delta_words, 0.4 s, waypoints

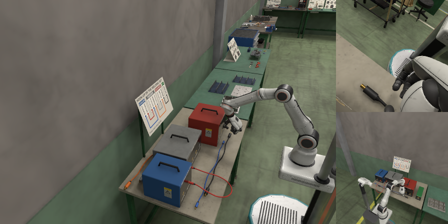R 492 1215 1661, -26 93 27, 91 33 -24, 22, tips 24 36 155, 24 98 157, 9 61 105, -14 57 94, -30 56 84. Base. Camera 1318, -1 52 85, 100 3 0

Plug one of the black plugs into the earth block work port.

R down 27 away 16 tipnear 2 cw 12 tipleft 3t500500500i500499500m500500500r500500500l500500500 B500500500
